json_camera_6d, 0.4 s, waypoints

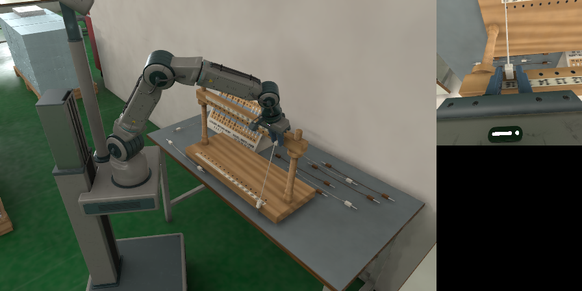R 223 -18 1193, 27 67 70, -64 -42 64, 24. Base. Camera 977, 0 -83 -55
{"arm": {"position": [0.223, -0.018, 1.193], "rotation": [-0.722, 0.617, -0.314, -0.639, -0.420, 0.644], "gripper": 0.024}, "base": [0.000, 0.000, 0.000]}

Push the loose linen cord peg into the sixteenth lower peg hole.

{"arm": {"position": [0.199, -0.013, 1.175], "rotation": [-0.770, 0.585, -0.256, -0.590, -0.497, 0.637], "gripper": 0.024}, "base": [0.000, 0.000, 0.000]}
